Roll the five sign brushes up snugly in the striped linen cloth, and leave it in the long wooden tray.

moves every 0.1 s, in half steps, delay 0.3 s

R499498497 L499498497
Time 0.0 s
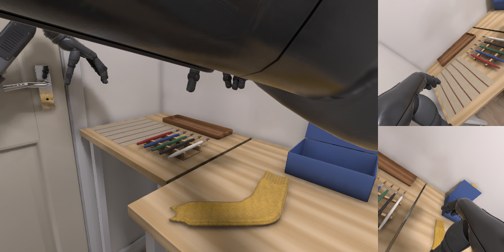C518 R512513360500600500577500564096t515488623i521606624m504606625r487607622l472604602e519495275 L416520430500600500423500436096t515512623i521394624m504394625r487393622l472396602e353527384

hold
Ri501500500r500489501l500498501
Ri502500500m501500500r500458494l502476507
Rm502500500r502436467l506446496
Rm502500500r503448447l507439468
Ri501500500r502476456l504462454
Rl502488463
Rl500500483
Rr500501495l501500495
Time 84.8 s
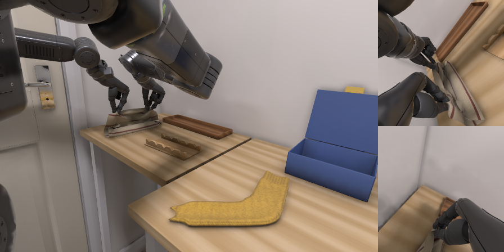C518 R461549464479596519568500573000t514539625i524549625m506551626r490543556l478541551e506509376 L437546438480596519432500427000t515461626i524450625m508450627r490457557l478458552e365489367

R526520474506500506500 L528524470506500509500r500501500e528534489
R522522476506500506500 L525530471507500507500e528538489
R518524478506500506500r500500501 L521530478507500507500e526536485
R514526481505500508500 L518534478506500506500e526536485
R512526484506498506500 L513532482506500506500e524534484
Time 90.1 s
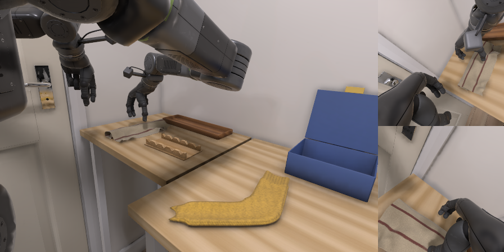C518 R453554446499600500428500569068t515505625i524588625m506588625r490541566l479539559e520503370 L426531406500600500525500403038t515479624i524426626m506427626r490460566l478461559e354485367

R494512498501502498500
R493524500
R493528500499502497500
R494530498
R495528497500502500500
R499528497
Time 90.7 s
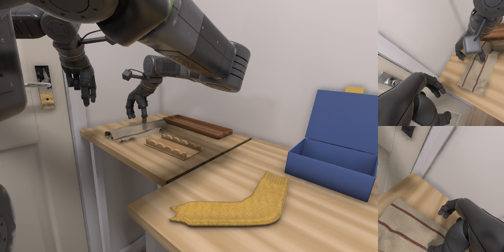C518 R452556446500600500428500570068t515505625i524588625m506588625r490541566l479539559e519504370 L426532406500600500525500403038t515479624i524426626m506427626r490460566l478461559e354485367

R499526497
R499520497
R499514497t500503500i500498500m500497500
Rt500505500i500495500m500495500
R502502494
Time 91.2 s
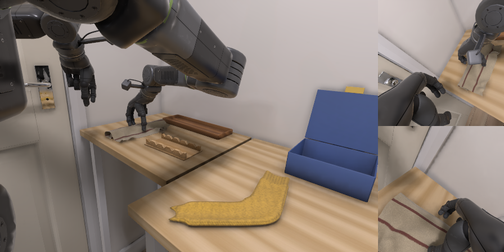C518 R452564446500600499429501571068t515505625i524588625m506588625r490541566l479539559e517507370 L426532406500600500525500403038t515479624i524426626m506427626r490460566l478461559e354485367

R504502493t500505500i500495500m500495500
R505502492t500504500i500495500m500495500
R505502492t500504500i500495500m500495500
R505502492t500504500i500495500m500495500
R505502492t500504500i500495500m500495500e508492498
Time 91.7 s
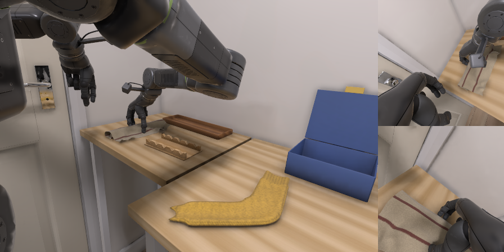C518 R452566446500600500429500570060t515509624i524583625m506584625r490541566l479539559e517508369 L426531406500600500525500403038t515479624i524426626m506427626r490460566l478461559e354485367

R505502492t500504500i500495500m500495500
R506502490t500504500i500495500m500495500
R506502490t500504500i500494500m500495500
R505502492t500504500i500494500m500495500
R505504492t500505500i500494500m500495500
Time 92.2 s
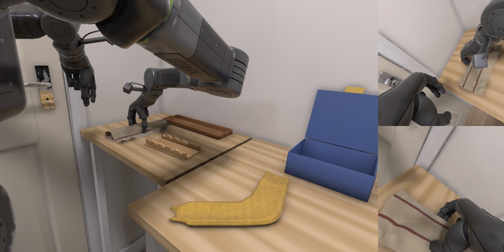C518 R453566445500600500429500571048t515514624i524577626m506577625r490541566l479539559e519507369 L426532406500600500525500403038t515479624i524426626m506427626r490460566l478461559e354486367

R505504492t500501500i499498500m500499500
R506504490t501509499i499494499m500495499r500500499l500500499
R506504490t501516498i499491498m500492498r500500497l500500497
R506504490t502520497i499488498m500490497l501500497
R506504490r500500497
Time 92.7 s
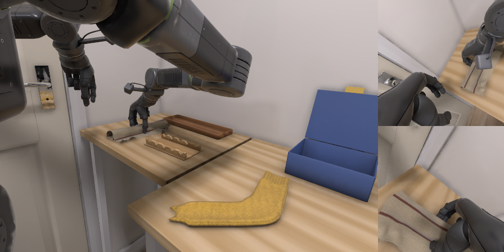C518 R454566444500600500429500570045t514514625i524575626m506575626r490541566l479539559e520507368 L426531406500600500525500403038t515479624i524426626m506427626r490460566l478461559e354486367

R504502490t501516497i499491498m500492498r500500497l501501498
Rt501510498i499493499m500493499l500500498
Rt501509498i499492499r499500497l500500498
R500502496t501510498m499494499r499500497l500500498
Rt501511497i499491498m499493499l500501498
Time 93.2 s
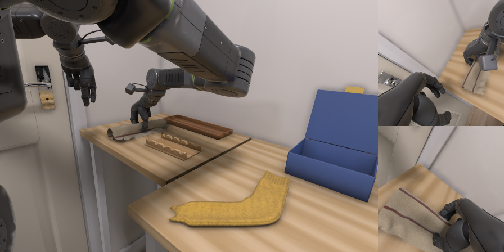C518 R456566443500600500429500571021t516530623i523566625m506566623r491541562l479540556e522506367 L426531406500600500525500403038t515479624i524426626m506427626r490460566l478461559e354486367

Rt501512496i499490497m499492498r500501497l500501498
Rt501513497m500492498l500501498
hold
Rr500501499l500501499
Rt501515496
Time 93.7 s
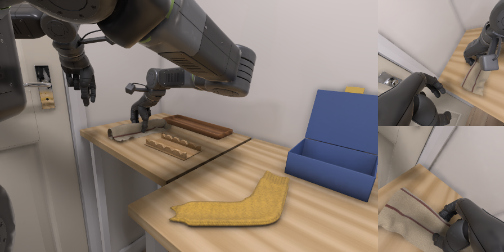C518 R456565443500600500429500570020t515529623i523565625m506564624r490541558l478541553e522506366 L426531406500600500525500403038t515479624i524426626m506427626r490460566l478461559e354486367

Ri499490498r500502499
Rm499492498
hold
Ri499489497
Rt502516496m500492497
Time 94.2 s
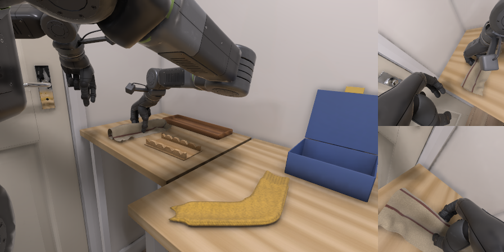C518 R456565443500600500429500570020t515529624i523564625m506563624r490542556l478542551e522506366 L426531406500600500525500403038t515479624i524426626m506427626r490460566l478461559e354486367

hold
Rm500491497
hold
hold
hold
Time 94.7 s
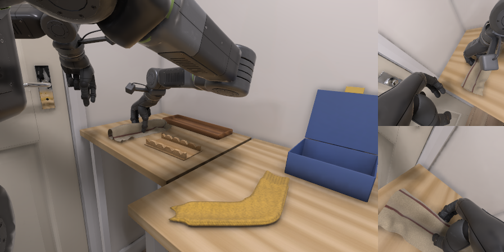C518 R456565443500600500429500571020t515528624i524564626m506563625r490543556l478542551e522506366 L426531406500600500525500403038t515479624i524426626m506427626r490460566l478461559e354486367

hold
hold
hold
hold
hold
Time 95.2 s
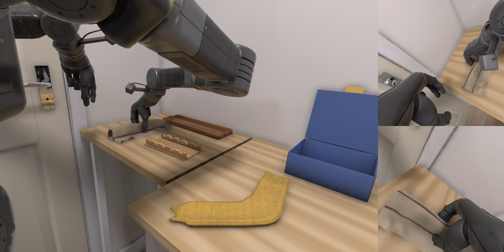C518 R456565443500600500429500571020t515528624i524563626m507563625r490543556l478542551e522506366 L426531406500600500525500403038t515479624i524426626m506427626r490460566l478461559e354486367

hold
hold
hold
hold
hold
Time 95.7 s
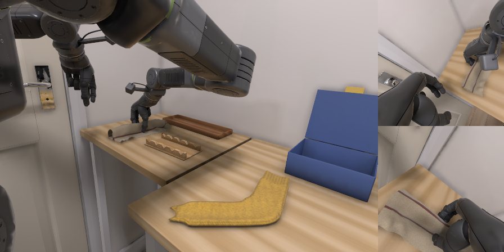C518 R456565443500600500429500571020t515528624i524563626m507563625r490543556l478542551e522506366 L426531406500600500525500403038t515479624i524426626m506427626r490460566l478461559e354486367

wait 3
R500504496
R500500496
R500498496
R500496496t501517495i498489497
R502498494t501511497i499493498m500495498
